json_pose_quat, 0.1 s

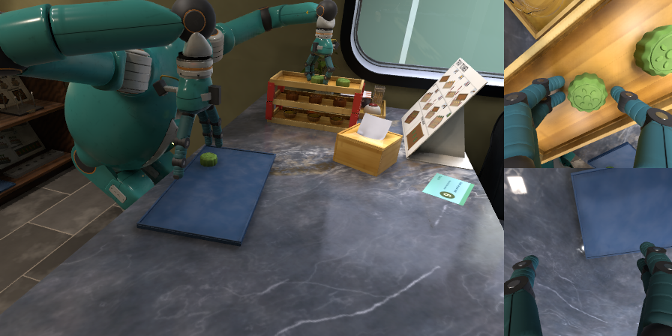R 382 -419 187, 0 0 -100, 0 100 0, 126, tips 0 -75 146, 12 74 147, -12 74 147. L 487 387 171, 0 0 -100, 79 -61 0, 59, tips 0 38 146, 12 -37 146, -12 -38 147. Base. Camera 660 -966 472, -26 85 -46, 95 31 4
{"right": {"position": [0.382, -0.419, 0.187], "rotation": [0.000, 0.000, 1.000, 0.000], "gripper": 0.126, "thumb": [0.000, -0.075, 0.146], "index": [0.012, 0.074, 0.147], "middle": [-0.012, 0.074, 0.147]}, "left": {"position": [0.487, 0.387, 0.171], "rotation": [0.001, 0.898, 0.440, 0.000], "gripper": 0.059, "thumb": [0.000, 0.038, 0.146], "index": [0.012, -0.037, 0.146], "middle": [-0.012, -0.038, 0.147]}, "base": [0.000, 0.000, 0.000]}

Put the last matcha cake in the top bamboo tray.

{"left": {"position": [0.487, 0.386, 0.176], "gripper": 0.060, "thumb": [0.000, 0.039, 0.146], "index": [0.012, -0.038, 0.146]}}
